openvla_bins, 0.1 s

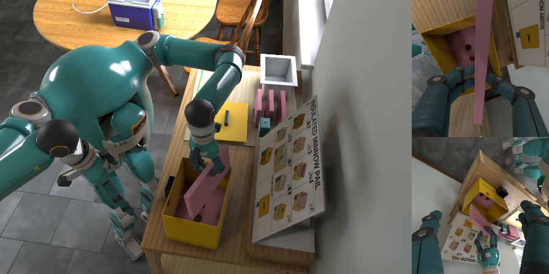R -212 118 835, 27 50 82, -46 -68 57, 126, tips 0 -75 146, 12 74 147, -12 74 147. L 5 97 1003, 8 66 74, 83 36 -42, 12, tips 0 15 144, 12 -14 146, -12 -14 146. Base. Camera 1942, 0 -64 -77

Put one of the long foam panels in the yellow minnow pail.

128 128 128 128 128 128 255 128 128 128 128 128 128 128 128 128 128 134 135 129 125 125 0 128 128 128 128 128 128 128 128 128 128 128 128
